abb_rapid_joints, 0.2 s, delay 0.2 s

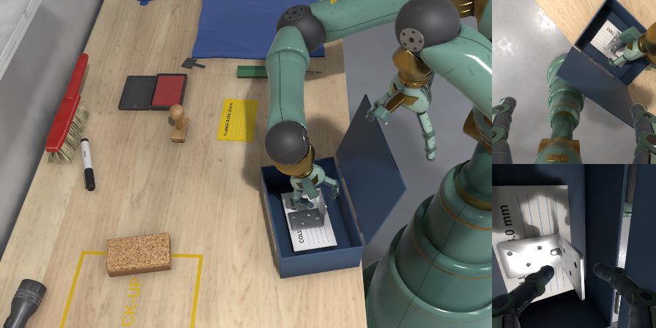R joints 69 43 -77 91 -86 91 78, 373 -139 75, -31 20 -93, -79 50 37, 30, tips 0 -21 96, 0 20 96. L joints 100 11 -69 90 -81 112 -7, 357 -32 312, 0 0 -100, 0 -100 0, 83, tips 0 50 96, 0 -49 97. Torso joints 474. Camera 818 217 847, -40 -50 -77, -75 66 -4
T_ROB_R: MoveAbsJ [68.6,43.2,-76.9,90.7,-86.1,90.7,78.1], vmax, fine, tool0;
T_ROB_R: g_MoveTo 29.6;
T_ROB_R: Set_thumb [0.0,-20.6,96.4];
T_ROB_R: Set_index [0.0,19.9,96.5];
T_ROB_L: MoveAbsJ [100.2,10.7,-68.8,90.4,-81.5,112.4,-7.2], vmax, fine, tool0;
T_ROB_L: g_MoveTo 83.2;
T_ROB_L: Set_thumb [0.0,49.7,96.4];
T_ROB_L: Set_index [0.0,-49.3,96.7];
Set_torso [474.0];

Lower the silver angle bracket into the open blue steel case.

T_ROB_R: MoveAbsJ [71.6,44.5,-75.5,93.7,-84.5,93.7,80.6], vmax, fine, tool0;
T_ROB_R: g_MoveTo 37.2;
T_ROB_R: Set_thumb [0.0,-26.6,96.5];
T_ROB_R: Set_index [0.0,25.9,96.5];
